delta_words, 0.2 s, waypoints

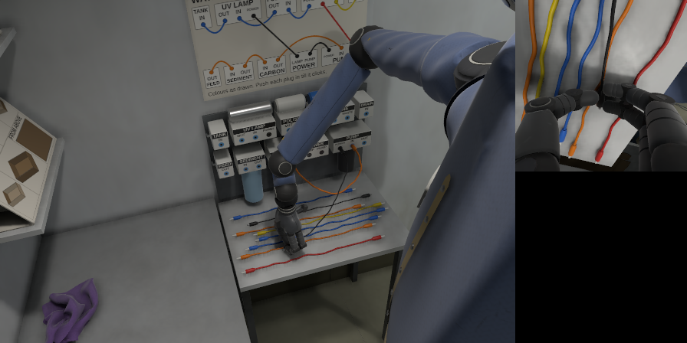R 8 1145 1043, 0 100 0, 52 0 -86, 5, tips 0 -15 159, 15 12 160, -15 13 160. Base. Camera 1883, -6 61 79, 100 9 0

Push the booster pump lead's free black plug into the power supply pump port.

R right 23 up 16 near 8 close 5t500507496i500494497m500494497 B500500500
